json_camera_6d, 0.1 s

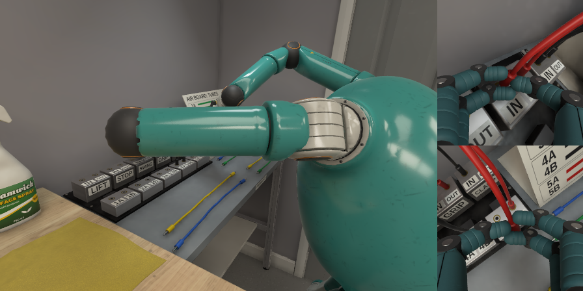R -53 -32 955, -42 53 74, 88 2 48, 0, tips 0 -8 130, 12 10 133, -12 0 128. L -262 7 964, -9 14 99, 92 -37 14, 0, tips 0 9 129, 12 -10 130, -12 -1 126. Base. Camera 1262, 3 -94 -33
{"right": {"position": [-0.053, -0.032, 0.955], "rotation": [-0.240, -0.846, 0.476, 0.877, 0.022, 0.480], "gripper": 0.000, "thumb": [0.000, -0.008, 0.130], "index": [0.012, 0.010, 0.133], "middle": [-0.012, 0.000, 0.128]}, "left": {"position": [-0.262, 0.007, 0.964], "rotation": [-0.385, -0.918, 0.097, 0.918, -0.370, 0.142], "gripper": 0.000, "thumb": [0.000, 0.009, 0.129], "index": [0.012, -0.010, 0.130], "middle": [-0.012, -0.001, 0.126]}, "base": [0.000, 0.000, 0.000]}

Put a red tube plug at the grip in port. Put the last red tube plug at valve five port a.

{"right": {"position": [-0.054, -0.031, 0.955], "rotation": [-0.240, -0.846, 0.476, 0.877, 0.021, 0.480], "gripper": 0.000, "thumb": [0.000, 0.004, 0.121], "index": [0.012, -0.006, 0.124], "middle": [-0.012, -0.002, 0.126]}, "left": {"position": [-0.263, 0.014, 0.964], "rotation": [-0.388, -0.916, 0.103, 0.917, -0.372, 0.143], "gripper": 0.000, "thumb": [0.000, -0.006, 0.119], "index": [0.012, 0.009, 0.116], "middle": [-0.012, 0.002, 0.124]}, "base": [0.000, 0.000, 0.000]}
